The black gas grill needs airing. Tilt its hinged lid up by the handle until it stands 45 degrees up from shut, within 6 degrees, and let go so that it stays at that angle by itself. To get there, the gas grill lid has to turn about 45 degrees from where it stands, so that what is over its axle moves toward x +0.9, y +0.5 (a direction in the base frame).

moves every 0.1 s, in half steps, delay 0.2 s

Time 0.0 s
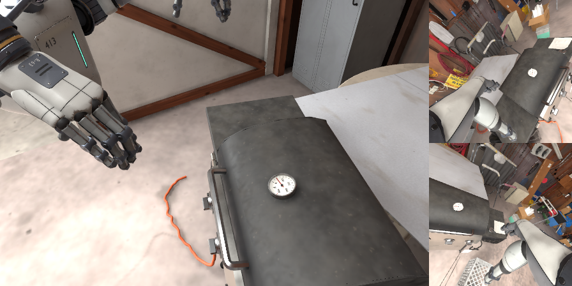C545 R461574328501600496595498470096t515488623i521606624m504606625r487607622l472604602e393576321 L488568428503600501405502530096t515512623i521394624m504394625r487393622l472396602e467554494

hold
R504510508500498497500
R509526518499498494500t500501500i500499500m500499500r500499500l500499500e475506495
R516546534499496492500t500504501i500498501e464514494
R522564549500494487500t500508502i500496501m500497500
R528576557500492484500l500499501
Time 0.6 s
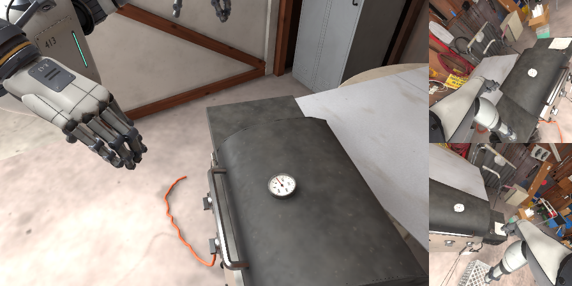C545 R463579332505600495596494472096t515490623i521604625m504606625r487606622l472603603e389578320 L488568428503600501405502530096t515512623i521394624m504394625r487393622l472396602e467554494

R528574554498492483500t500501500m500499500r500499500l500498502
R527578553500492482500m500497500r500496500l501496502
R523580550500490482500t500499500i500499500m500499500r500499500l500501500
R523582550500490482500t500502500i500497500m500495500r500495500l500498501
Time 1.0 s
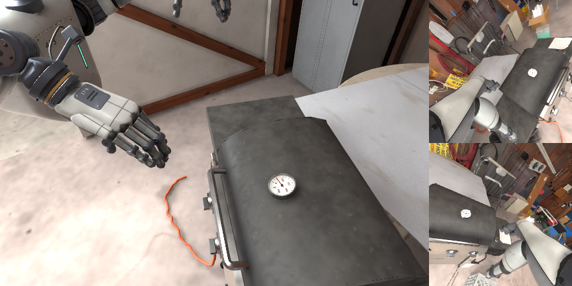C545 R470596345518598495596482477093t515494624i521601625m504603625r488604622l472601604e382585320 L488568428503600501405502530096t515512623i521394624m504394625r487393622l472396602e467554494

R523582550500490482500t500505501m500499500r500493500l499498501
R522580549498490480500t500514502i500494502m500497501
R522578546499490479500t500503500i500495500m500495500r500495500l500497501
R522580546499490479500t500500499i500497500m500492500r500495500l500497501
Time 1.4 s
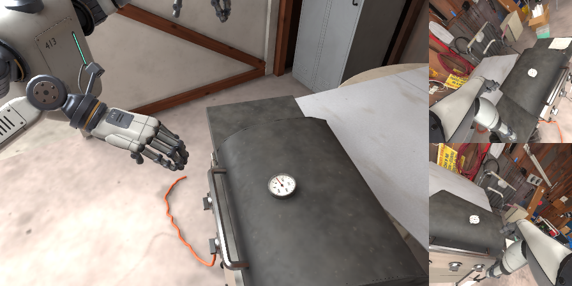C545 R474611355530595496594470484087t515497625i521598626m504600625r488598622l472597606e378589320 L488568428503600502405502530096t515512623i521394624m504394625r487393622l472396602e467554494

R524586546498488477500t500498499i500494499m500495500r500495500l500497501
R523566545498488480500t500502500i500501500m500499500l499501500e500580528
R514542530500492487500t500512501i500496501m500497500r500497500l499501500e488608550
R505524509499498492500t500502500i500498500m500495500r500495500l500499500e476610563
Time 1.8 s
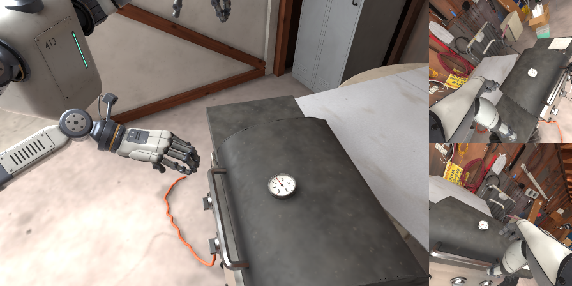C545 R480629367546589499588454493076t515501625i521591626m504593626r488591622l473589609e378604324 L488568428503600502405502530096t515512623i521394624m504394625r487393622l472396602e467554494

R502524501499500494500t500500499i500495499r500496500e476598571
R502524504499498494500t500498499i500501499m500496500e481582570
R504522508499498494500t500501499i500498499e485566568
R505522509498498493500t500504500i500498500e488552562
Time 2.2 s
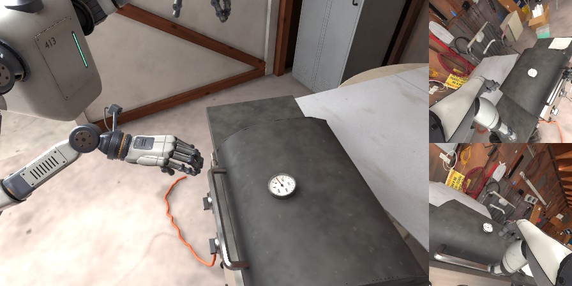C545 R481633369551586501586449495068t515505625i521588626m504588626r488587622l473588609e373625339 L488568428503600501405502530096t515512623i521394624m504394625r487393622l472396602e467554494

R505522509498498493500t501517499i500490500m500495499e488540555
R507540516499494489500t500502500i500499500m500499500r500497500l500497500e480542569
R510568526498490480500t500510500i500494500m500495500e466538576
R510590529499486473500t499496500i500499500m500498500r500496500e463522555
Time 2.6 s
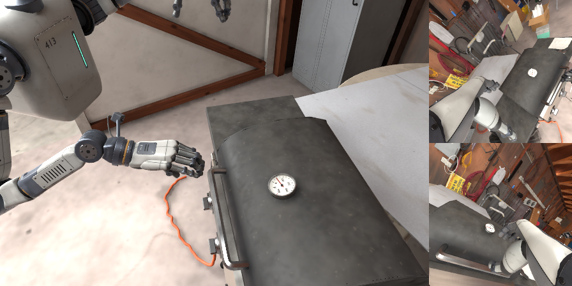C545 R482638371555583501583445497054t516514624i521583626m504585625r488587622l473588609e371633348 L488568428503600502405502530096t515512623i521394624m504394625r487393622l472396602e467554494

R510590526498484470500i500499500r500498500
R507580516498486470500
R504566508497488475500
R501552506499490479500
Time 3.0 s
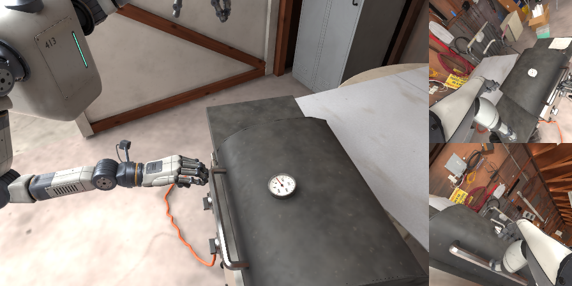C545 R485657378572569507569428507055t515512624i521582625m504582625r488583622l473585609e364638358 L488568428503600502405502530096t515512623i521394624m504394625r487393622l472396602e467554494

R500536503500494484500
R500522500499496492500
hold
hold
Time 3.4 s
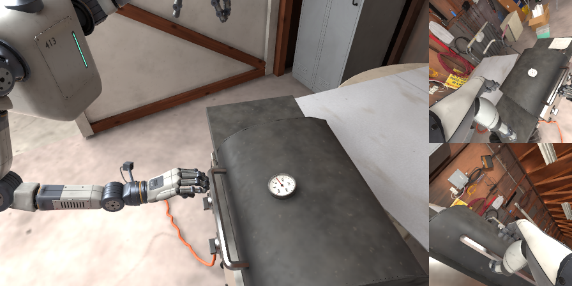C545 R485665379579560511559420511055t515512624i521582625m504582625r488583622l473585609e367637356 L488568428503600502405502530096t515512623i521394624m504394625r487393622l472396602e467554494

hold
hold
R517516504t500501500i500499500r500499500l500499500
R536534509t501500500i500499500r500497500l500497500
R548540511t501506500i500497500m500498500
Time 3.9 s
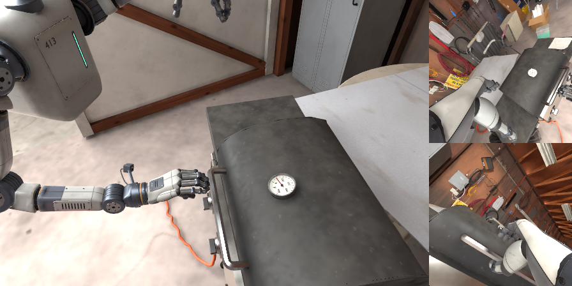C545 R485666379579560511559420511055t515512624i521582625m504582625r488583622l473585609e369638357 L488568428503600501405502530096t515512623i521394624m504394625r487393622l472396602e467554494

R549538509t500504500i500495500m500495500r500496500l500496500
R536530506t500505500i500495500r500495500l500495500
R522520505i500496500m500495500
R510510503500500500500t500508499i500496499m500499500
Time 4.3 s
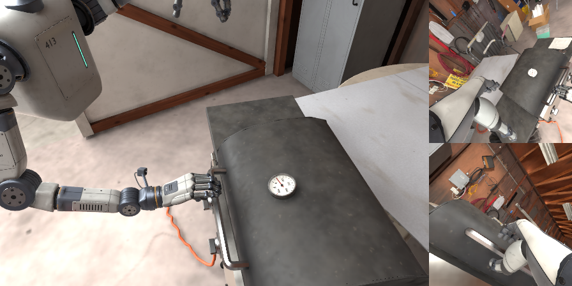C545 R495674381579560511559420511048t515516624i521578625m504579625r488579622l473581609e380640360 L488568428503600502405502530096t515512623i521394624m504394625r487393622l472396602e467554494

Rt500501500i500499500m500498500
Rt500506500i500496500m500498500
Rt500503500i500496500m500495500r500495500l500495500
Ri500495500
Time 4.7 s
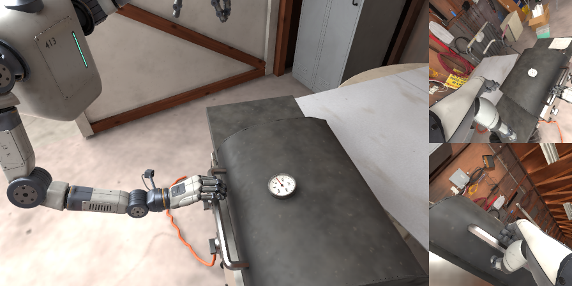C545 R497676382579560511559420511040t515520624i521575625m504576625r488576622l473578609e382640361 L488568428503600502405502530096t515512623i521394624m504394625r487393622l472396602e467554494

Rt500503500i500495500m500495500r500495500l500495500
Ri500496500m500495500r500495500l500495500
Rt499503500i500495500m500495500r500495500l500495500
Rt499503500i500496500m500495500r500495500l500495500
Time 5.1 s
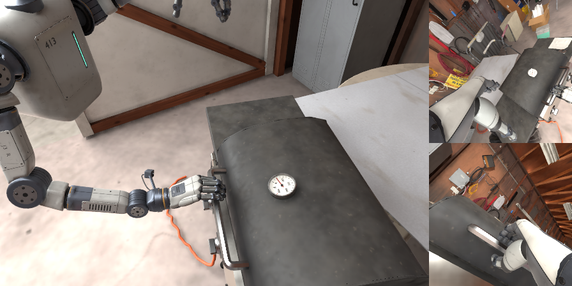C545 R497676382579560511559420511031t516524624i521569625m504571625r488571622l473573609e382640361 L488568428503600502405502530096t515512623i521394624m504394625r487393622l472396602e467554494

Rt500503500i500496500m500495500r500495500l500495500
Rt500503500i500495500m500495500r500495500l500495500
Rt500504500i500495500m500495500r500495500l500495500
Rt500504500i500495500m500495500r500495500l500495500
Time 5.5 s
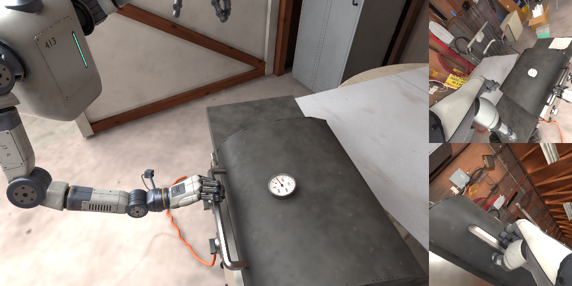C545 R497676382579560511559420511021t515528624i521563625m504564625r488564622l473566609e382640361 L488568428503600502405502530096t515512623i521394624m504394625r487393622l472396602e467554494

Rt500504500i500495500m500495500r500495500l500495500
Rt500504500i500495500m500495500r500494500l501500500
Rt500499500i500498500m500495500r500499500l500501500
Ri500500499m500495500
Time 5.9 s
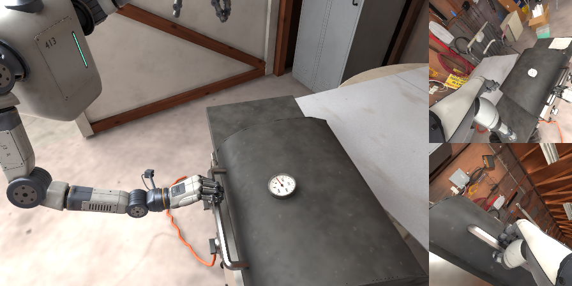C545 R497676382579560511559420511011t515532624i521558626m504558625r488559622l472561610e382640361 L488568428503600501405502530096t515512623i521394624m504394625r487393622l472396602e467554494

Rt500507498i500495498m500499499r500497499l500499500
Rt502520494i499488496m500496497r500496498
Rt503531487i499482493m500493495r500495498l500497499
Rt504533485i499480491m500491495r501494497l500497499
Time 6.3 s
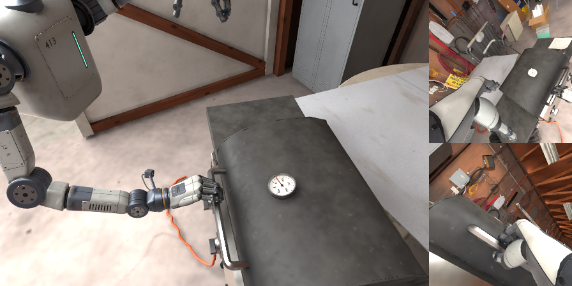C545 R497676382579560511559420511008t515533624i521557625m504555626r487558622l472562610e382640361 L488568428503600501405502530096t515512623i521394624m504394625r487393622l472396602e467554494

Rt504531486
R498494499t504529486
R500482497502500501500m501493497l501496499
R504464498502500504500i503481492r500496498
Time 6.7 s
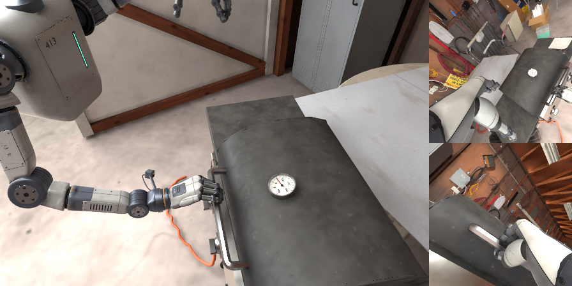C545 R497676382579560511559420512002t514537623i517555625m503553624r488557621l472562609e383640361 L488568428503600501405502530096t515512623i521394624m504394625r487393622l472396602e467554494

R512438502501502506500
R519408502499502507500t505532485i502483493r500497499l501499500
R527384504498500509500
R530376504498500512500
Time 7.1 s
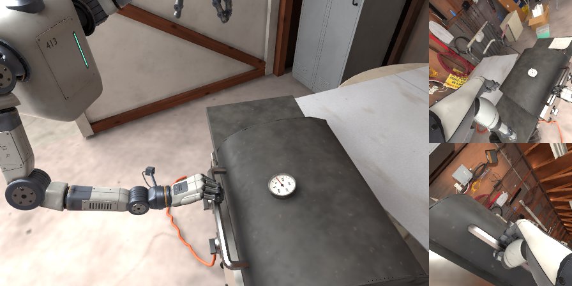C545 R498675382575566511564425512003t515533624i520552624m504551624r488555621l472560609e382640359 L489568428503600502405502530096t515512623i521394624m504394625r487393622l472396602e467554494

R536378506500500513500
R543380507499500514500
R546388510497500516500e579464469
R551392511497500513500e591444458
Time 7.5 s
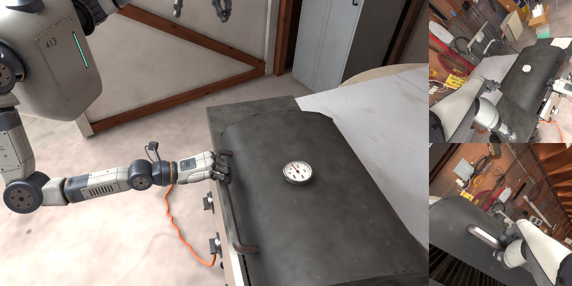C545 R506651383566575510574434513003t516534624i520553625m504551624r487555621l473560609e390636354 L489568428503600502405502530096t515512623i521394624m504394625r487393622l472396602e467554494

R555396512497500513500e596422455
R558398511497500516500e599406462
R562404512497500516500e596396475
R567408513496500515500e593392491
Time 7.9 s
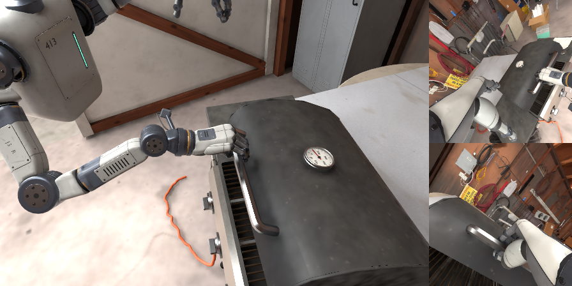C545 R517633385555583508582445515002t515534623i520553625m504551624r487555621l473561609e411620346 L488568428503600502405502530096t515512623i521394624m504394625r487393622l472396602e467554494

R571412514496500515500e589390511
R573416515497500516500e581398533
R568426515497500513500e569416549
R557438513498500509500e557432554
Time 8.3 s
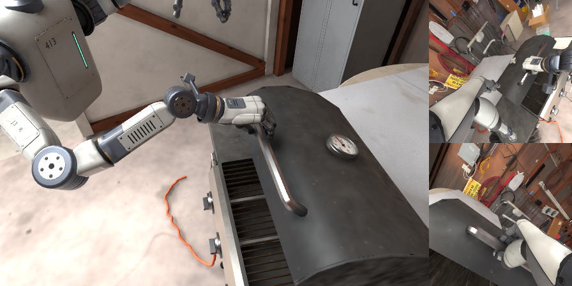C545 R531618387543590505589457516002t515535623i520553625m504551624r487555621l473561609e429598348 L488568428503600502405502530096t515512623i521394624m504394625r487393622l472396602e467554494

R542452511498500506500e540442546
R529462508497500503500e525452533
R515472507e513470519
R506480505500500497500e503486505
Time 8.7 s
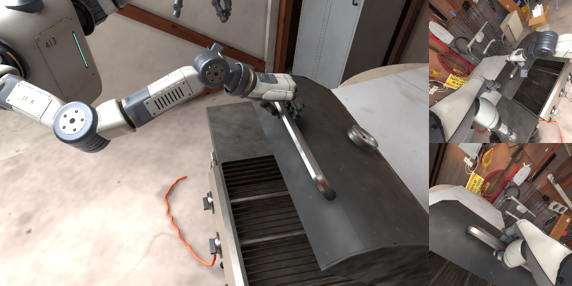C545 R542609389534594504592466517001t515535623i520553625m504551624r487555621l473561609e438586358 L489568428503600502405502530096t515512623i521394624m504394625r487393622l472396602e467554494

Ri499483492r501496499e500494500
hold
R496490502500500500500
hold
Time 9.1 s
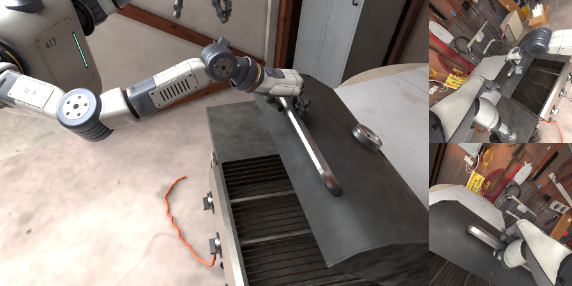C545 R543608389534594504593466517001t516536623i523553625m504551624r488555621l473561609e439585358 L489568428503600502405502530096t515512623i521394624m504394625r487393622l472396602e467554494

hold
hold
R498498506t501526489m500496497
Rt500511496i497493497m500498499r500499499l500499500
Rt500499500i500501500m500501500r500501500l500501500
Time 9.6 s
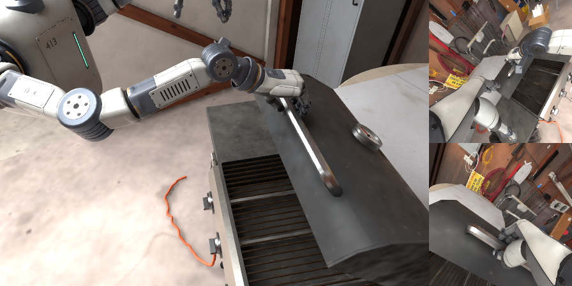C545 R544608388533594504593467516001t517536623i526553625m504551624r488554621l474561609e439585359 L489568428503600502405502530096t515512623i521394624m504394625r487393622l472396602e467554494

Rt500497500i501503500m500503500r500503500l500503500
Rt501496500i502505500m500505500r500505500l500505500
Rt501487500i501517500m500514500r500516500l500513500
Rt500479500i499521500m500523501r500521500l500513500
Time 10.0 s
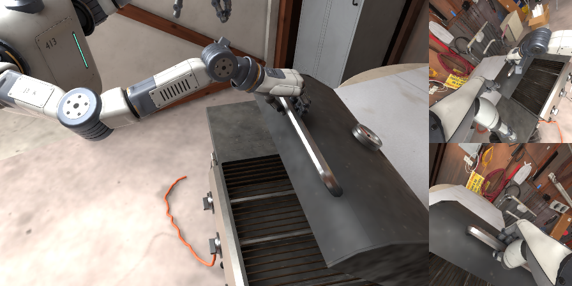C545 R543608389534594505592466517008t516532624i526555625m504553624r488556621l474563609e439585359 L488568428503600502405502530096t515512623i521394624m504394625r487393622l472396602e467554494

Rt499484500i497518500m501518500r500515500l499512500
Rt499495501i497508500m500512501r500508500
Rt499502501i496502501m500503501
R498500499i497500500
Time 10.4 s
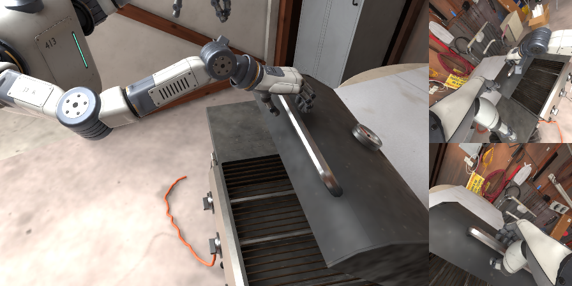C545 R543608390534594504592466517047t516513624i525577625m504575624r488576621l473578609e439585359 L488568428503600502405502530096t515512623i521394624m504394625r487393622l472396602e467554494

R493484499500500497500
R486462499t500498500i499502500m500503500r500503500l500503500e488478477
R467448493501500496500i499503500e479472457
R448444488501500493500t500497500m500503500r500503500l500503500e463486441
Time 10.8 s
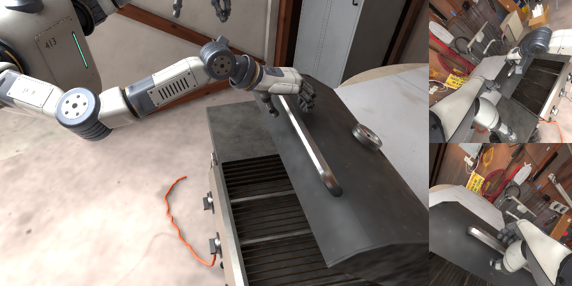C545 R542605389535594504592465517046t515516625i522577625m504577625r488578622l473580609e438583356 L488568428503600501405502530096t515512623i521394624m504394625r487393622l472396602e467554494

R430450487502500491500t500490500i500510500m500510500r500510500l500507500
R424456489502500491500t500497500i500503500m500503500r500503500l500505500
R418470487501500493500t500488500i500512500m500512500r500512500l500511497
R418476487501500496500
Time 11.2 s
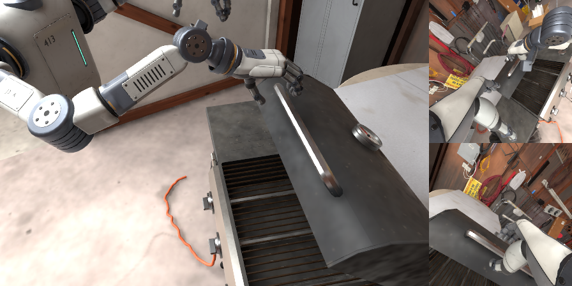C545 R532594387540591505590460516055t515512625i521582625m504582626r488583622l473585610e431581346 L488567428503600501405502530096t515512623i521394624m504394625r487393622l472396602e467553495

R426484489501500498500
R444492493
R468496497
R490498500
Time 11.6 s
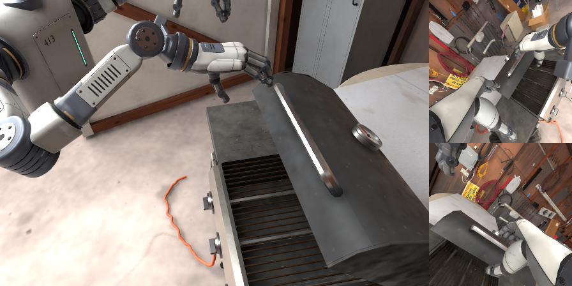C545 R514588384545589505588455516078t515500625i521594626m504593626r488594622l473596607e418582333 L488568428503600501405502530096t515512623i521394624m504394625r487393622l472396602e467554495

hold
R501500498500500500500
hold
R500500500
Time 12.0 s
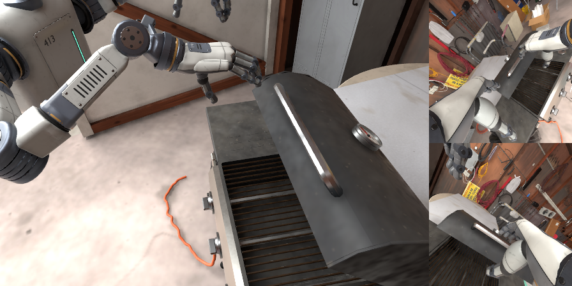C545 R511588384544590505588456516079t515500625i521594626m504594626r488595622l473596607e417582332 L488568428503600501405502530096t515512623i521394624m504394625r487393622l472396602e467553495

hold
hold
hold
hold
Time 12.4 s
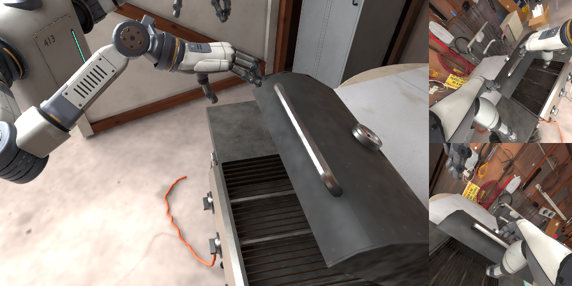C545 R511588384544590505588456516079t515500625i521594626m504594626r488595622l473596607e417582332 L488568428503600502405502530096t515512623i521394624m504394625r487393622l472396602e467553495

hold
hold
hold
hold
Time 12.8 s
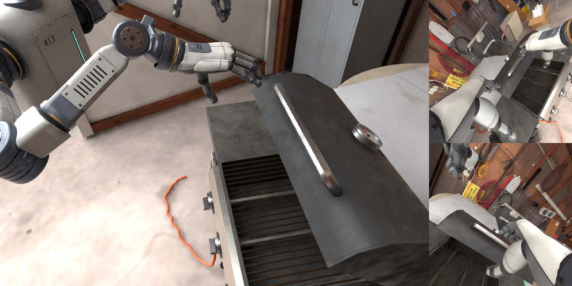C545 R511588384544590505588456516079t515500625i521594626m504594626r488595622l473596607e417582332 L488568428503600502405502530096t515512623i521394624m504394625r487393622l472396602e467553495

done
